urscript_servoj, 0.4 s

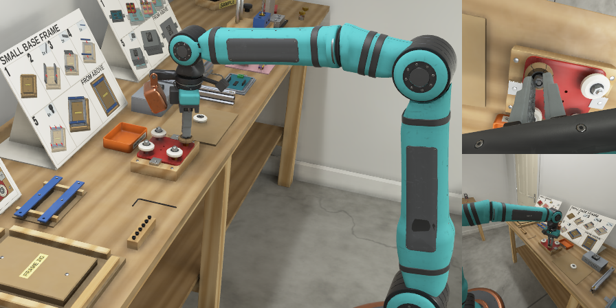R joints 0 4 97 0 78 -30, 700 0 79, 0 0 -100, -50 86 0, 12. Camera -22 1576 944, 31 -82 -47, -92 -39 7
servoj([-0.0007, 0.0754, 1.6942, -0.0020, 1.3695, -0.5264])
rq_move(227)

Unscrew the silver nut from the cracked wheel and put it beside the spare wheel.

servoj([0.0007, 0.0755, 1.6944, -0.0004, 1.3693, -1.6301])
rq_move(255)
